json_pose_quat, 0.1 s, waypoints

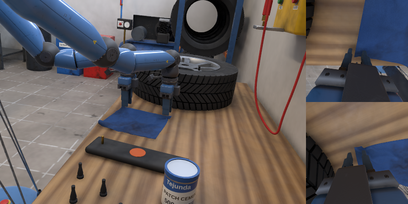R 693 -168 28, 2 -4 -100, -82 -57 1, 31. L 585 -13 28, 2 -3 -100, -82 -57 0, 31. Camera -23 -949 454, 59 73 -35, 79 -60 9
{"right": {"position": [0.693, -0.168, 0.028], "rotation": [0.012, 0.887, -0.462, 0.017], "gripper": 0.031}, "left": {"position": [0.585, -0.013, 0.028], "rotation": [0.009, 0.886, -0.463, 0.015], "gripper": 0.031}}

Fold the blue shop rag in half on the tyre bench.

{"right": {"position": [0.692, -0.168, 0.015], "rotation": [0.010, 0.883, -0.469, 0.015]}, "left": {"position": [0.585, -0.012, 0.016], "rotation": [0.006, 0.884, -0.468, 0.016]}}
